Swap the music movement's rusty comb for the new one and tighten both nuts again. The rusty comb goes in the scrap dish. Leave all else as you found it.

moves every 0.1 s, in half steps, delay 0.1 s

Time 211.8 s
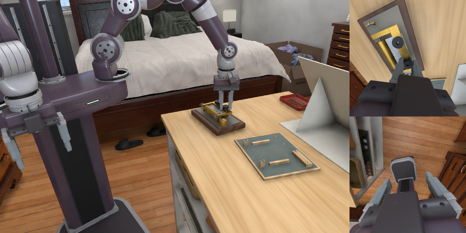C527 R415584370500600500419500442094e382471396 L541610477500600500598500479024e497499474

L498498501500604500500
L498498501500604500500
L498498501500604500500
L498498501500602500500
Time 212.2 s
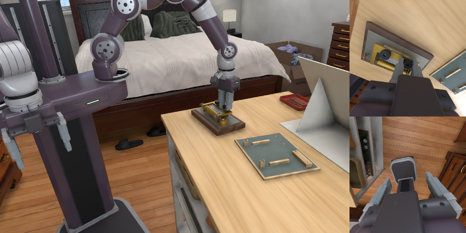C527 R415584370500600500419500442094e382471396 L541610477500600500557500418024e497499474

L498498501500602500500
L498498501500604500500
L498498501500604500500
L498498501500604500500
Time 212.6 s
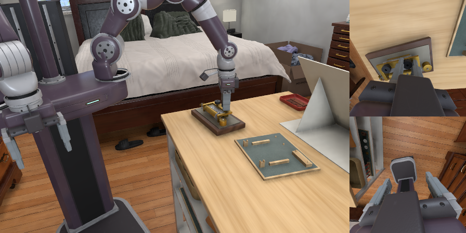C527 R415584370500600500419500442094e382471396 L541610477500600500487500401024e497499474

L498498501498602501500
L498500501498602501500
L498500501500604500500
L498500501500606500500
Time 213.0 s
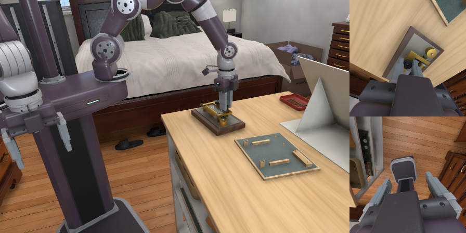C527 R415584370500600500419500442094e382471396 L541610477500600500423500436024e497499474

L498500501500608500500
L498500501499608498500
L499500503499606498500
L498500501500602500500
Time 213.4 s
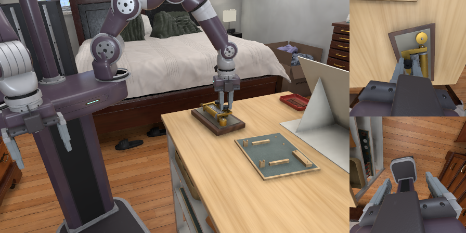C527 R415584370500600500419500442094e382471396 L541610477500600500400500507022e497499474

L500500500502598499500
L500500500502592499500
L500500500499586498500
L497500499500574500500
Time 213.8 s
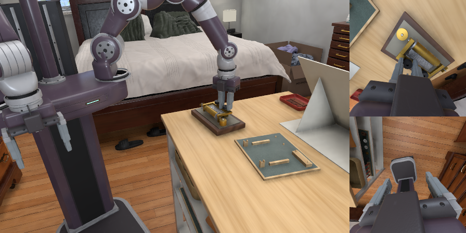C527 R415584370500600500419500442094e382471396 L541610477500600500432500573024e497499474

L497500499500562500500
L497500499500548500500
L497500499499534498500
L497500499500520500500
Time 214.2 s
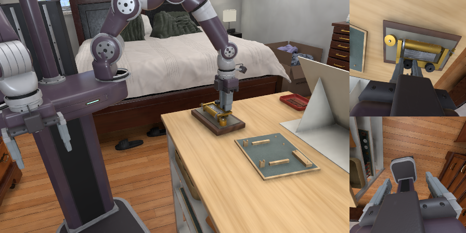C527 R415584370500600500419500442094e382471396 L541610477500600500466500594023e497499474

hold
L496500501500504500500
hold
hold
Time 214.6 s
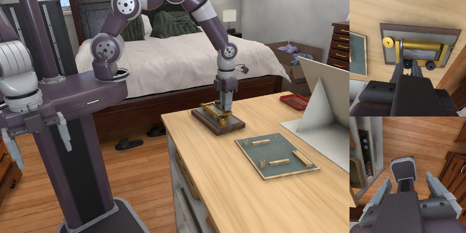C527 R415584370500600500419500442094e382471396 L541611477500600500471500596023e497499474

L497500499500502500515
L497500499500502500510
hold
hold
